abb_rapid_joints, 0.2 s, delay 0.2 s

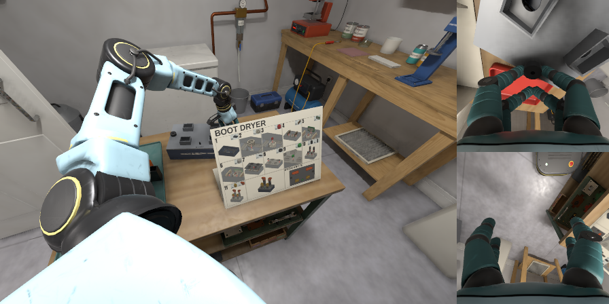R joints -11 131 25 119 -49 79 129, 381 -261 314, 0 0 -100, 0 100 0, 112, tips 19 -66 131, 19 66 131, -19 66 131, -19 -66 131. L joints -60 126 27 77 -59 45 83, 557 441 99, 25 -5 -97, 19 98 0, 20, tips 19 18 130, 19 -19 131, -19 -5 127, -19 6 127. Torso joints 703. Base. Head 42 48. Camera 111 53 601, 49 45 -74, 67 -74 0
T_ROB_R: MoveAbsJ [-10.6,131.5,25.4,119.3,-49.2,79.1,128.8], vmax, fine, tool0;
T_ROB_R: g_MoveTo 111.7;
T_ROB_R: Set_thumb [18.6,-65.8,131.2];
T_ROB_R: Set_index [18.6,65.7,131.2];
T_ROB_R: Set_middle [-18.6,65.7,131.2];
T_ROB_R: Set_ring [-18.6,-65.7,131.2];
T_ROB_L: MoveAbsJ [-59.9,125.7,27.1,77.0,-59.0,45.1,82.9], vmax, fine, tool0;
T_ROB_L: g_MoveTo 20.5;
T_ROB_L: Set_thumb [18.8,18.1,130.4];
T_ROB_L: Set_index [18.6,-18.6,130.9];
T_ROB_L: Set_middle [-18.6,-5.0,126.5];
T_ROB_L: Set_ring [-18.6,5.5,126.7];
Set_torso [702.6];
Set_base [0.0,0.0,0.0];
Set_head [42.1,48.1];

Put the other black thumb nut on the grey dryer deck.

T_ROB_R: MoveAbsJ [-10.8,131.5,25.4,119.5,-49.4,78.7,128.9], vmax, fine, tool0;
T_ROB_L: MoveAbsJ [-62.8,125.3,29.3,72.8,-50.6,47.9,54.2], vmax, fine, tool0;
T_ROB_L: g_MoveTo 5.5;
T_ROB_L: Set_thumb [18.6,-3.7,121.4];
T_ROB_L: Set_index [18.6,13.0,114.1];
T_ROB_L: Set_middle [-18.6,12.1,116.5];
T_ROB_L: Set_ring [-18.6,-11.0,116.9];
Set_torso [704.8];
Set_base [0.2,0.0,0.0];
